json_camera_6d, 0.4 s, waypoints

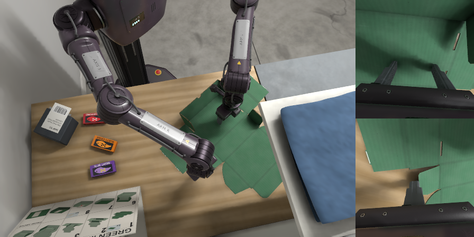R 102 187 1008, 16 18 97, 72 -69 1, 0. L 211 -13 1106, 4 37 93, 73 -64 23, 75. Base. Camera 1054, 1 -33 -94
{"right": {"position": [0.102, 0.187, 1.008], "rotation": [-0.674, -0.698, 0.241, 0.721, -0.693, 0.010], "gripper": 0.000}, "left": {"position": [0.211, -0.013, 1.106], "rotation": [-0.681, -0.668, 0.300, 0.731, -0.643, 0.229], "gripper": 0.075}, "base": [0.000, 0.000, 0.000]}

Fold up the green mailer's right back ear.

{"right": {"position": [0.124, 0.163, 0.999], "rotation": [-0.679, -0.694, 0.238, 0.681, -0.717, -0.148], "gripper": 0.000}, "left": {"position": [0.211, -0.009, 1.115], "rotation": [-0.680, -0.668, 0.303, 0.732, -0.641, 0.231], "gripper": 0.075}, "base": [0.000, 0.000, 0.001]}
